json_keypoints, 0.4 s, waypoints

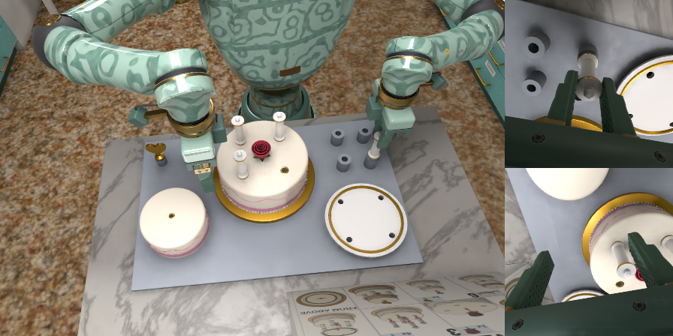R 508 -275 216, 0 -1 -100, -100 10 0, 80. L 481 94 118, 0 0 -100, 98 -18 0, 25. Base. Camera 895 -256 784, -53 9 -84, 26 96 -6
{"right": {"points": [507.6, -274.2, 336.3, 557.4, -279.7, 216.4, 458.3, -270.1, 216.2]}, "left": {"points": [480.3, 94.5, 237.6, 502.7, 90.1, 117.7, 458.8, 97.9, 117.5]}, "base": [0.0, 0.0, 0.000]}

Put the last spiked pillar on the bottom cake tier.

{"right": {"points": [507.5, -274.3, 336.3, 557.4, -279.7, 216.4, 458.2, -270.2, 216.2]}, "left": {"points": [479.6, 93.5, 278.8, 497.7, 89.9, 158.9, 462.6, 96.1, 158.7]}}
